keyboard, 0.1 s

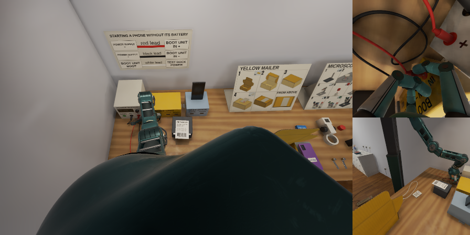R -152 832 425, 2 95 30, 9 -30 95, 21, tips 0 29 104, 11 6 135, -13 8 135. Base. Head -42 62. Camera 861, 0 88 47, 100 0 0

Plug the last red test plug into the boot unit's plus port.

> x15
